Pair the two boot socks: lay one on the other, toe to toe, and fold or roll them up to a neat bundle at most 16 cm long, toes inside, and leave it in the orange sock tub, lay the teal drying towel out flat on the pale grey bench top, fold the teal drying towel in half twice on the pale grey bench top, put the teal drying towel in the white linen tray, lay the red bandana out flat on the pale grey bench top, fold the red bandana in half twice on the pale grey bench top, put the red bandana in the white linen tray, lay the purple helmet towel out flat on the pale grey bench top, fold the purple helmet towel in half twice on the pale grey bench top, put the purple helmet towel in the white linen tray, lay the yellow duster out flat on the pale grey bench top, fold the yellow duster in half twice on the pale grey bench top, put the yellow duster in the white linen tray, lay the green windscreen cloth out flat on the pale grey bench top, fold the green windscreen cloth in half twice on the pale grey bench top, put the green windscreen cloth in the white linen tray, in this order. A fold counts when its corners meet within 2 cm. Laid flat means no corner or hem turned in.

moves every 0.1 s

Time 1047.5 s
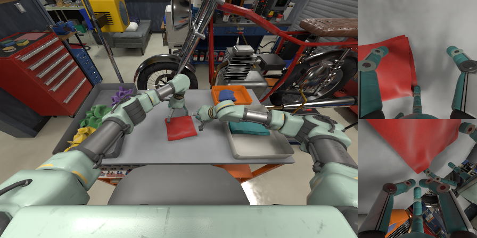C552 R525638363461574554457433561009t500487647i511506647m490506647e609583298 L492647373485599500450492586133t500575647i564463647m436462647e453583320 E500552

R522495492 Lm500500499
R517497494
hold
hold
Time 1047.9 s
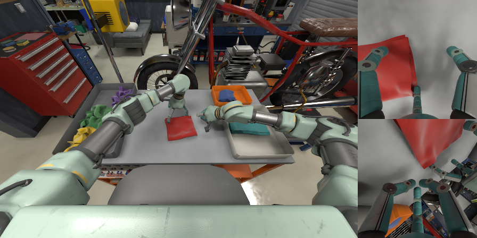C552 R532637361461574554457433561009t500487647i511506647m490506647e613581294 L492647373485599500450492586133t500575647i564463647m436462646e453583320 E500552

hold
hold
L498493498
L498486498
L498480498
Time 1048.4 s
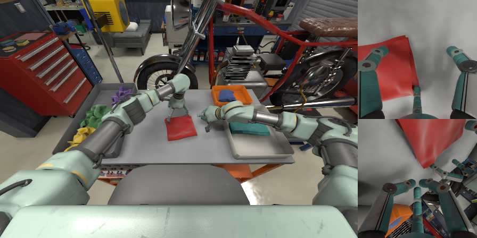C552 R532637361461575554457433561009t500487647i511506647m490506647e614581294 L492646373485599500450492586133t500575647i564463647m435462646e452582320 E500552

L498478498
L498483498
hold
hold
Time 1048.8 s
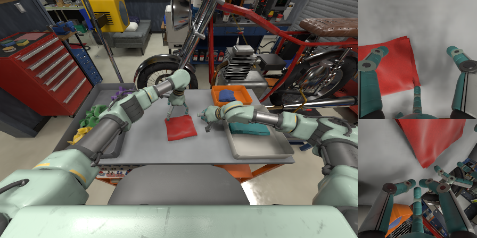C552 R532637361461574554457433561009t500487647i511506647m490506647e614581294 L492640373485599501450492586133t500575647i564463647m435462646e451580321 E500552

hold
hold
R500498496500496500500t500492500i507504500m492504500
R501498494500492500500t500483500i514508500m485508500e505491499 L499498498
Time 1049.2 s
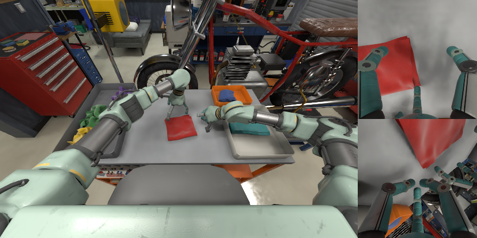C552 R532637361460575553456433560016t500483647i514508647m487508646e614581294 L492640373485599500450492586133t500575647i564463647m435462646e451580321 E500552

R502499490500485500500t500478500i519511500m480511500e508485498
R501499488500480500500 L500498498
R500499487500477500500 L500498498
R499498487500476500500 L500498497
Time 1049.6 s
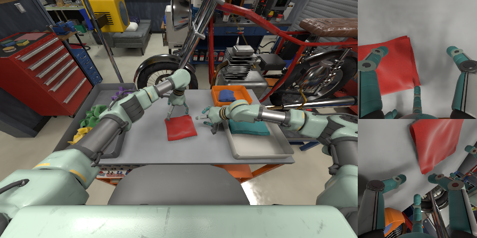C552 R532638357450575544444433549055t500464647i530517647m469517647e617576293 L492640373485599500450492586133t500575647i564463647m435462646e451580321 E500552

R498498487500476500500 L500498497
R497498487500476500500 L501498496
R496498487501476500500
R495498487501476501500 L502498496
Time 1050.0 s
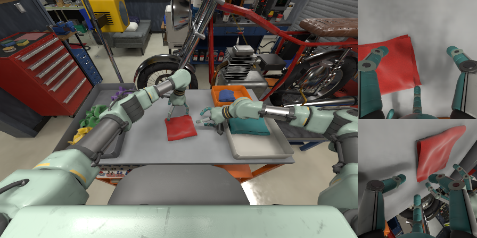C552 R531638353440575529433433533056t500464647i531518647m469518647e618571293 L492640373485599500450492586133t500575647i564463647m435462646e451580321 E500552

R495499487500476500500 L502498496
R495499486500475500500 L503498495
R494498486500475500500 L503498495
R493499486500475500500 L503498495
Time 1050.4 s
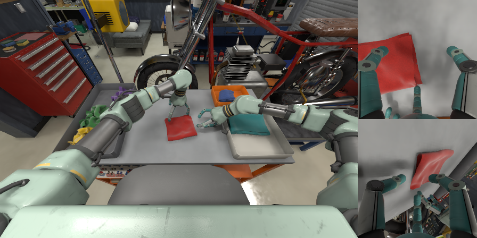C552 R530638349434574512427433514056t500464647i531518647m469518647e617571295 L494640372485599500450492586133t500575647i564463647m435462646e452580321 E500552

R491499487500475501500 L503498495
R490500487500476501500 L504498493
R489504486500479500500e485507513 L507498488
R488508486500484500500e485507512 L511498483
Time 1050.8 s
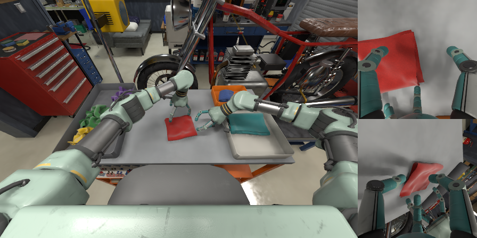C552 R527638344433574494426433494056t500464647i531518647m469518647e613574297 L496640370485599501450492586133t500575647i564463647m435462646e452580321 E500552

R489512487500490500500 L512499481
R490512491500495500500 L511499481
R494508494 L507499486
hold
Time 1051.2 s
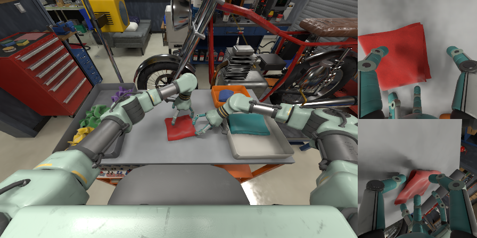C552 R525642342433574490427433490056t500464647i531518647m469518647e610576299 L499640365485599501450492586133t500575647i564463647m435462646e452581321 E500552

hold
hold
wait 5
R497499496 L500503496
R495499493 L502507494
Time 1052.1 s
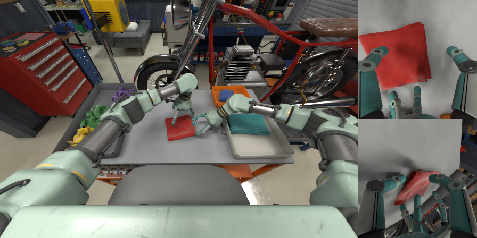C552 R524642341433574490427433490056t500464647i531518647m469518647e610576299 L500641364485599500450492586133t500575647i564463647m435462646e452581321 E500552

R493500491 L503510491
R494501491 L503510490
R495501493 L502507491
hold
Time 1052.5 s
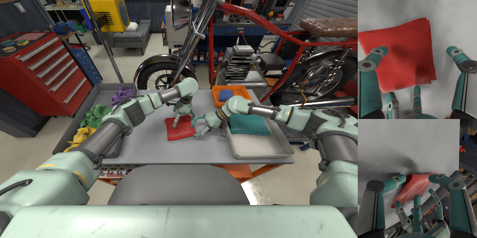C552 R523643339433574490427433490056t500464647i531518647m469518647e610577299 L501644362485599500450492586133t500575647i564463647m435462646e452584320 E500552

hold
hold
L499501499
L499503499
L499505498
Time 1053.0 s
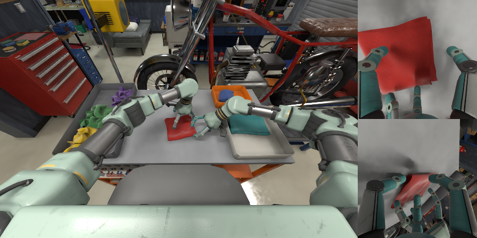C552 R522643339433574490427433490056t500464647i531518647m469518647e610577299 L501645362485599500450492586133t500575647i564463647m435462646e452585320 E500552

L499505498
L499504498
hold
hold
